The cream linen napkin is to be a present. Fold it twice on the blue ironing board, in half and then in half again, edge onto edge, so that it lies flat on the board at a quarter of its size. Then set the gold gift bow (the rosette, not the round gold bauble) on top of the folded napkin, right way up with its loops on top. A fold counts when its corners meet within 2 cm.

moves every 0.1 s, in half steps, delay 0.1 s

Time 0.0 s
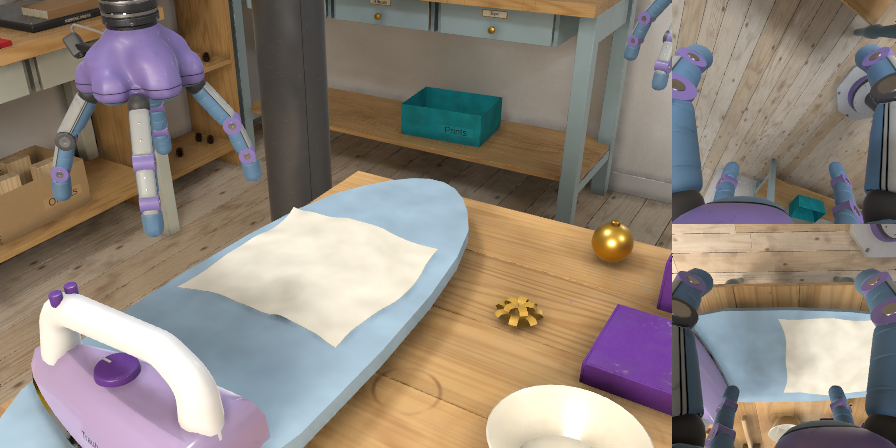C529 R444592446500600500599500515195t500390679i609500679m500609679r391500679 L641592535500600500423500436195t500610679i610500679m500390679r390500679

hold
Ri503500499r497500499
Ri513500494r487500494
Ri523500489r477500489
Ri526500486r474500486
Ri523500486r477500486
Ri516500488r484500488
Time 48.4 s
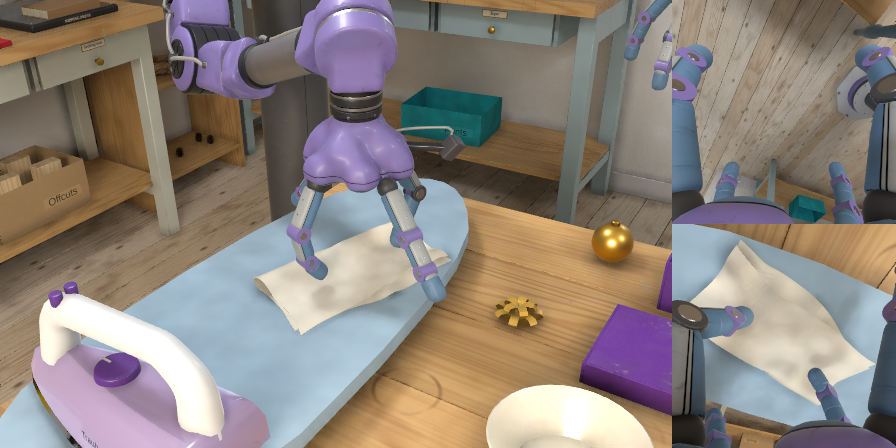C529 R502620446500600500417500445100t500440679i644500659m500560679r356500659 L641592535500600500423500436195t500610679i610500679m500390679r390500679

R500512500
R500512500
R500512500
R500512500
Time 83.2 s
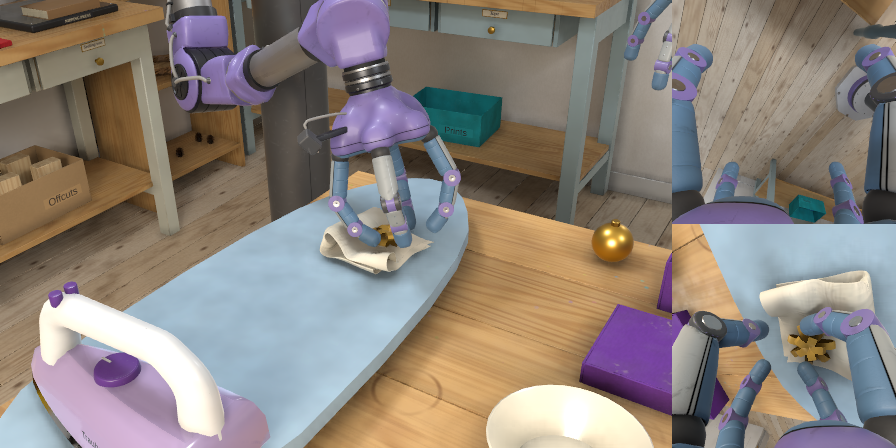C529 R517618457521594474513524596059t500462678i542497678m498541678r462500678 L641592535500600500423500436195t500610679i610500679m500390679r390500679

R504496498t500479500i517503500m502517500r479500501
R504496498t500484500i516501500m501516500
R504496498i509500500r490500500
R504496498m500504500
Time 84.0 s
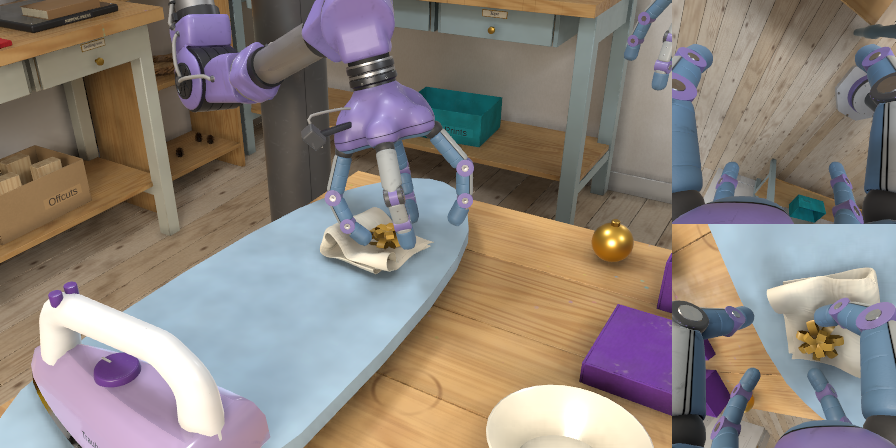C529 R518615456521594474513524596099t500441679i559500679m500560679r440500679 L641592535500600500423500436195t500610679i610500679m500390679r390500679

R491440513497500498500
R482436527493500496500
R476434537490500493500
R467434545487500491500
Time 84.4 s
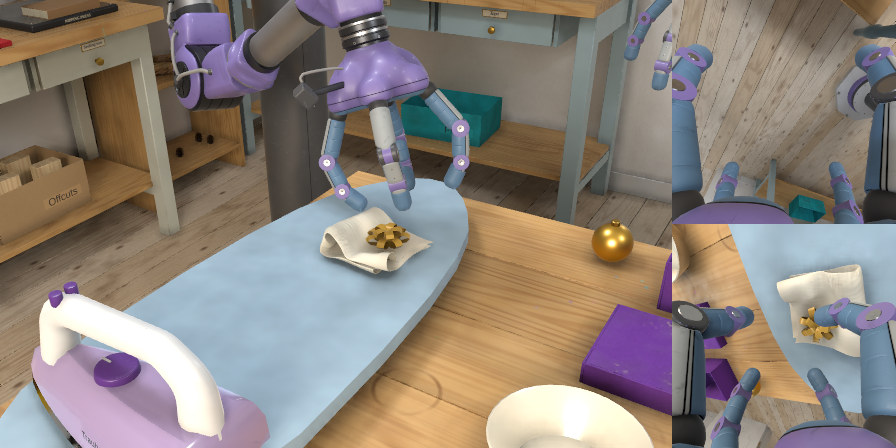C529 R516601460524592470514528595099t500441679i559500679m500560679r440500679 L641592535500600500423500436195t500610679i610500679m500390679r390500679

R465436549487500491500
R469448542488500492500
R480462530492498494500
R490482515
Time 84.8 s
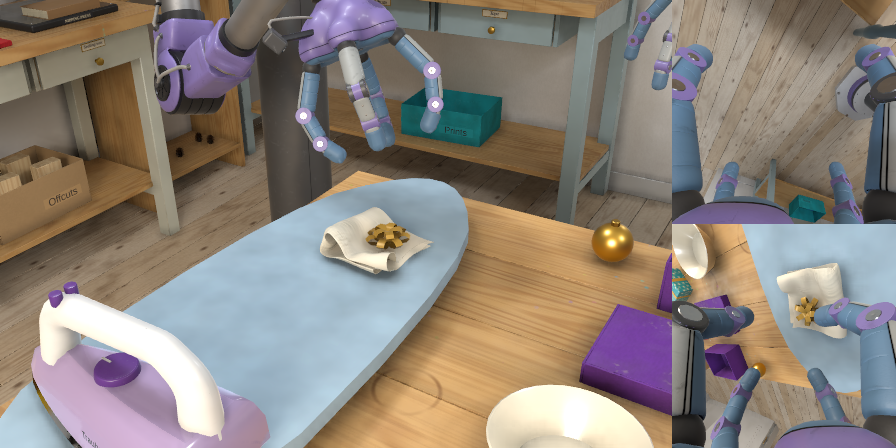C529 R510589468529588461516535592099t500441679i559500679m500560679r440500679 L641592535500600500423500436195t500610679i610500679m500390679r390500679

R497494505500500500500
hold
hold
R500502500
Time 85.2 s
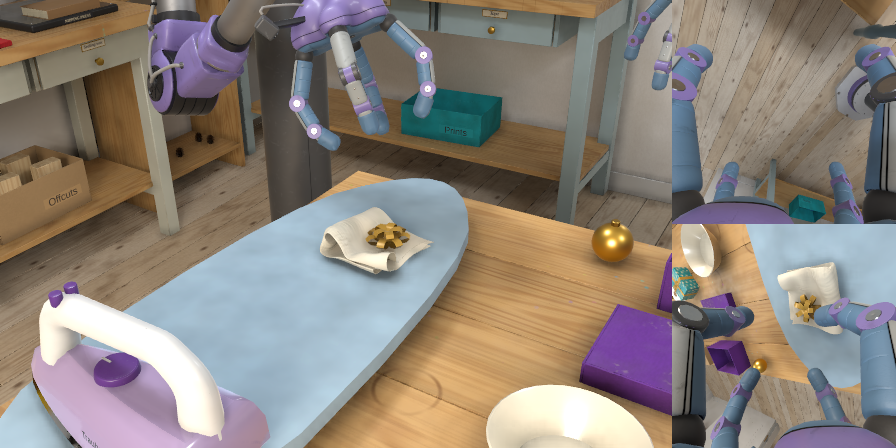C529 R509587470530587460516537591099t500441679i559500679m500560679r440500679 L641592535500600500423500436195t500610679i610500679m500390679r390500679

hold
hold
hold
hold
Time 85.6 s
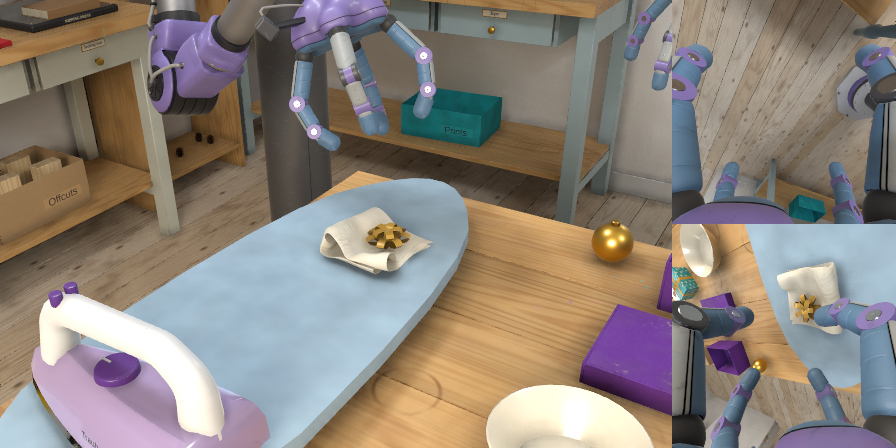C529 R509587470530587460516537592099t500441679i559500679m500560679r440500679 L641592535500600500423500436195t500610679i610500679m500390679r390500679

hold
hold
hold
hold
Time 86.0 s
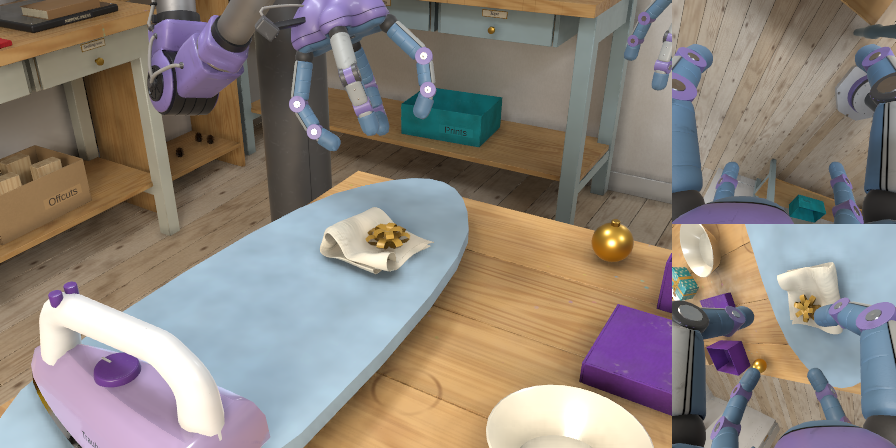C529 R509587470530587460516537592099t500441679i559500679m500560679r440500679 L641592535500600500423500436195t500610679i610500679m500390679r390500679

done
